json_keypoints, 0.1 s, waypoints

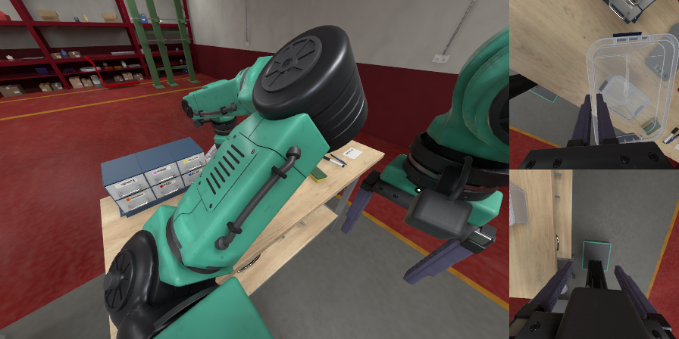R 326 60 372, 0 0 -100, 0 -100 0, 80. L 317 476 270, 7 5 -100, 75 65 9, 9. Camera 106 70 621, 47 62 -63, 80 -61 0
{"right": {"points": [326.1, 60.2, 491.8, 325.9, 109.9, 371.6, 325.9, 9.9, 371.9]}, "left": {"points": [308.7, 469.8, 389.7, 327.4, 485.5, 271.4, 305.9, 466.9, 268.9]}}

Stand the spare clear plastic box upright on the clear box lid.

{"right": {"points": [325.8, 60.2, 491.4, 325.7, 110.1, 371.4, 325.6, 10.1, 371.5]}, "left": {"points": [325.0, 460.4, 390.0, 339.7, 475.6, 271.5, 325.7, 461.2, 269.6]}}
